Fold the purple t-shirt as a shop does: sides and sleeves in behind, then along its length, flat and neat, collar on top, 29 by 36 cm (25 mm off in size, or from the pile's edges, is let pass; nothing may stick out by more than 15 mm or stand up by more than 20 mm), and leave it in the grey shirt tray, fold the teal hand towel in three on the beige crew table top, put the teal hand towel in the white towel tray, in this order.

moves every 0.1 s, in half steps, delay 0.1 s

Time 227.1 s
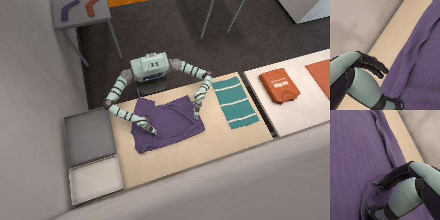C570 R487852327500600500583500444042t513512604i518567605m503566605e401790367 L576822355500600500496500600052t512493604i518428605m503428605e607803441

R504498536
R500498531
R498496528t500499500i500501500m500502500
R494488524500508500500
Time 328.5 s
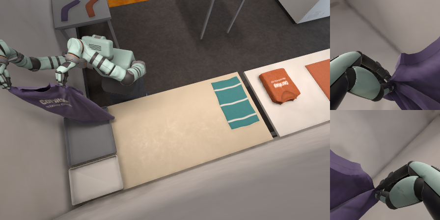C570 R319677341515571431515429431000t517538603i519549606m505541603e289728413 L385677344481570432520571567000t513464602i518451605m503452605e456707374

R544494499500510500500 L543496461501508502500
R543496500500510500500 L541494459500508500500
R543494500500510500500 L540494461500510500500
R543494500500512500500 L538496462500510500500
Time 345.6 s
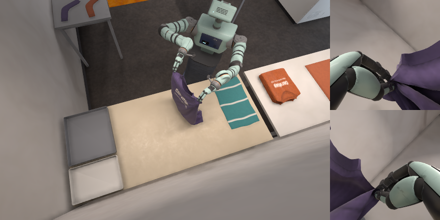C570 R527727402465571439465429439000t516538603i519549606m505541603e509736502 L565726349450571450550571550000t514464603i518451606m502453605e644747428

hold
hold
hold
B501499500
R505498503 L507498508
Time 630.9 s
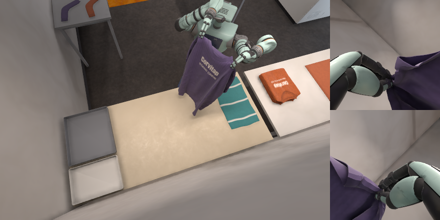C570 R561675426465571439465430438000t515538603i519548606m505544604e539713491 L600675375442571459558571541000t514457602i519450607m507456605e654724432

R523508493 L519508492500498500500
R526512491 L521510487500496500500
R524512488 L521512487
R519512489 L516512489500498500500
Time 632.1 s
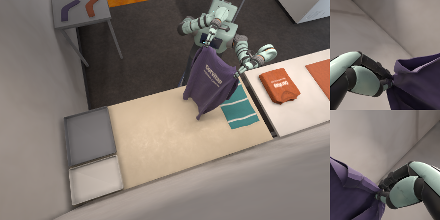C570 R571685417464571439465429439000t515538603i519548606m505544604e544718485 L607685365445571456555571544000t514457602i519450607m507456605e658734427

R498520494 L492520491
R492522494 L488520489
R488524492 L482522489
R484524490 L477524488
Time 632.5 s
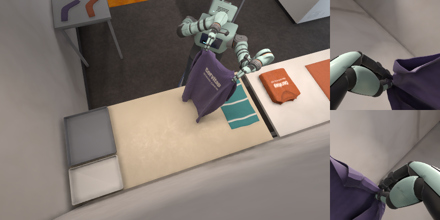C570 R570692414464571439465429439000t515538603i519548606m505544604e542722484 L605691361445571456555571545000t514457602i519450607m507456605e658738425

R481524490 L475526487
R479526491 L474526488
R478526493 L472524489
R477522491 L474524488
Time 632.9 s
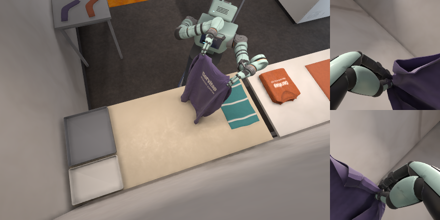C570 R567697411464571439465429439000t515538603i519548606m505544604e537727483 L600697358445571456555571545000t514457602i519450607m507456605e655742425

R477522491 L475522490
R478522493 L478520493
R478522493 L478520493498498501500
R478522493 L478520493498496501500
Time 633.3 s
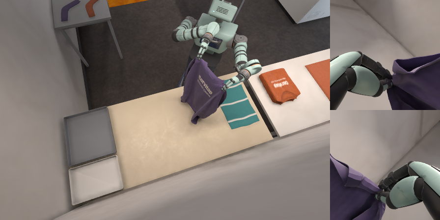C570 R561704408464571439465429439000t515538603i519548606m505544604e533731483 L594704354445570455554571545000t514457602i519450607m507456605e653744425

R477520491 L478520493
R477518491 L478520493500498500500
R477518491e480514507 L475520492
R475520492e481512506 L475518492500498500500
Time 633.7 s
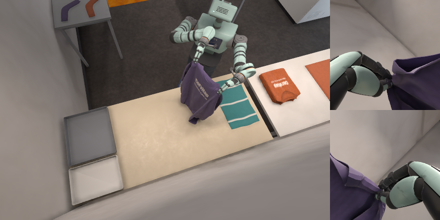C570 R556708406464571439465429439000t515538603i519548606m505544604e529735484 L589708351446570454554571546000t514457602i519450607m507456605e651747425

R474518494e481514506 L475518492500496500500
R475518492 L474518494
R474518491 L474518494499498498500
R472516492 L474516494499498498500
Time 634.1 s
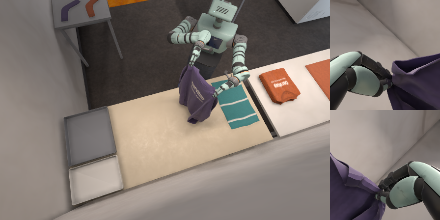C570 R551713403464571439465429439000t515538603i519548606m505544604e525738485 L583713348447571453553571547000t514457602i519450607m507456605e647747426

R474516494 L476514494500498500500
R485508497 L486508499
hold
L502496506498498501500
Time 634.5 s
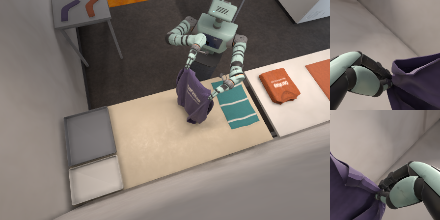C570 R546716401465571439465429439000t515538603i519548606m505544604e523740486 L579716346447571453553571547000t514457602i519450607m507456605e645746427

hold
L502498506500500500500
hold
hold
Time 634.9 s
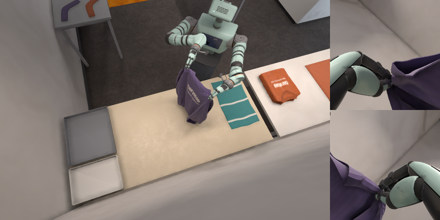C570 R546716401464571439465429439000t515538603i519548606m505544604e523740486 L579716347448571452552571547000t514457602i519450607m507456605e645747427

hold
hold
hold
hold
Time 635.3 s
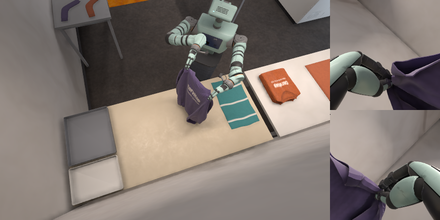C570 R546716401464571439465429439000t515538603i519548606m505544604e523740486 L579716347447571452552571547000t514457602i519450607m507456605e645747427

hold
hold
hold
hold
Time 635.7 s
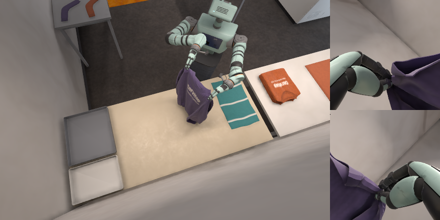C570 R546716401464571439465429439000t515538603i519548606m505544604e523740486 L579716347447571452552571547000t514457602i519450607m507456604e645747427

hold
hold
hold
hold
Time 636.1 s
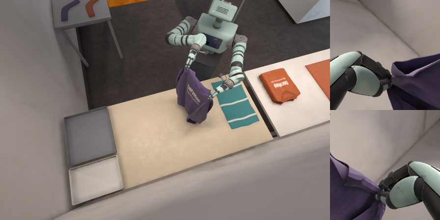C570 R546716401464571439465429439000t515538603i519548606m505544604e523740486 L579716347447571452552571547000t514457602i519450607m507456604e645747427

hold
hold
hold
hold
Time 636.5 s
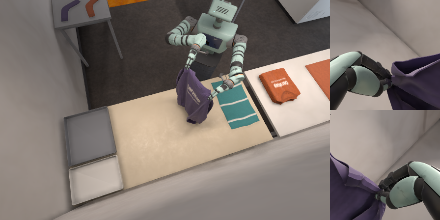C570 R546716401464571439465429439000t515538603i519548606m505544604e523740486 L579716347447571452552571547000t514457602i519450607m507456604e645747427

hold
hold
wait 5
B501499500
B508493500
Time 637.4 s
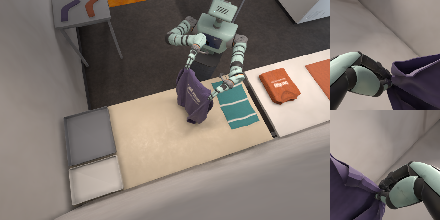C570 R546716401464571439465429439000t515538603i519548606m505544604e522740486 L579716347447571452552571547000t514457602i519450607m507456604e645747426

B519483500
B528474500
B534468500
B536466500
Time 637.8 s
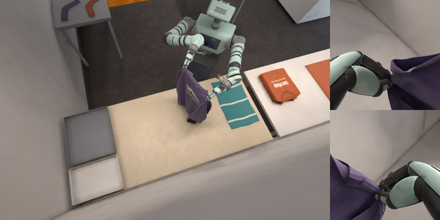C570 R536716396464570439465429439000t515538603i519548606m505544604e508740480 L569716342447570452552571547000t514457602i519450607m507456604e630746421

B533469500
B524478500
B512489500
hold
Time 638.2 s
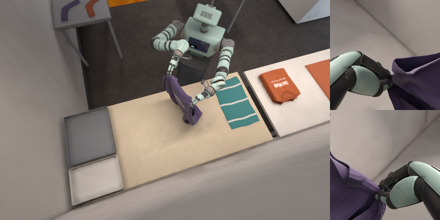C570 R515717389465571439464430439000t515538603i519548606m505544604e495740474 L548717334448571453553570548000t514457602i519450607m507456604e618747415

hold
hold
hold
hold
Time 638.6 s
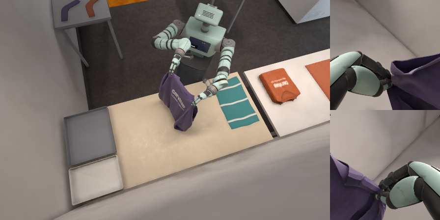C570 R520716390464570439465429439000t515538603i519548606m505544604e495740474 L553716336447570452552571547000t514457602i519450607m507456604e618746415

hold
hold
hold
hold
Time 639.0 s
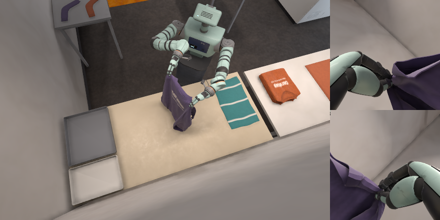C570 R518717389465571439465429439000t515537603i519548606m505544604e495740474 L551717335448571452552571547000t514457602i519450607m507456604e618747415

hold
hold
hold
hold
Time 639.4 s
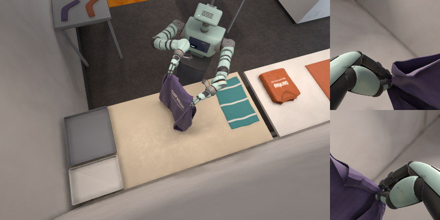C570 R518716389464571439465429439000t515537603i519548606m505544604e495740474 L551716335448571452552571547000t514457602i519450607m507456604e618746415

hold
hold
hold
hold
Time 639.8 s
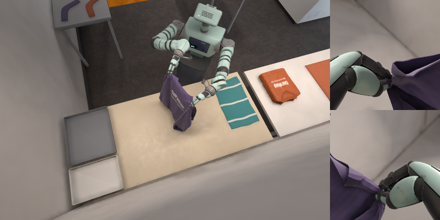C570 R519716389464571439465429439000t515537603i519548606m505544604e495740474 L551716335447571452552571547000t514457602i519450607m507456604e618747415

hold
hold
hold
hold
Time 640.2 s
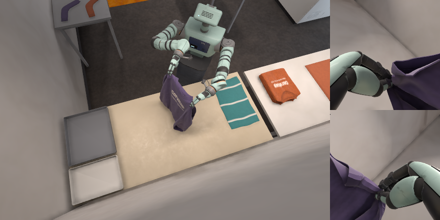C570 R518716389464571439465429439000t515537603i519548606m505544604e495740474 L551716335448571452552571547000t515457602i519450607m507456604e618747415

hold
hold
hold
hold
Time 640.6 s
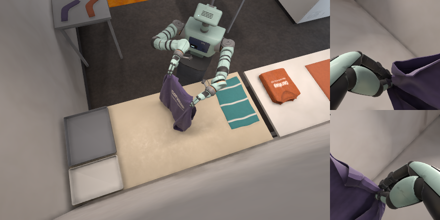C570 R518716389464571439465429439000t515537603i519548606m505544604e495740474 L551716335448571452552571547000t515457602i519450607m507456604e618747415

hold
hold
hold
hold
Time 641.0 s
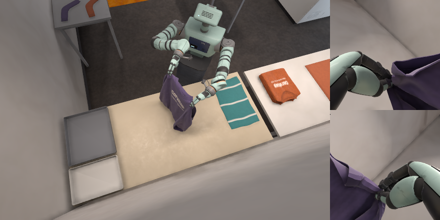C570 R518716389464571439465429439000t515537603i519548606m505544604e495740474 L551716335448571452552571547000t515457602i519450607m507456604e618747415

hold
hold
hold
hold
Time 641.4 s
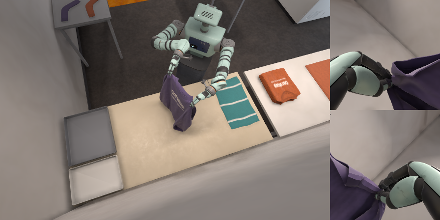C570 R518716389464571439465429439000t515537603i519548606m505544604e495740474 L551716335448571452552571547000t515457602i519450607m507456604e618747415

R504498505 L505498506 B501499500
R507496505 L508498506 B502498500
R507496505 L508496506 B503497500
R508498506 L508496506 B503496500
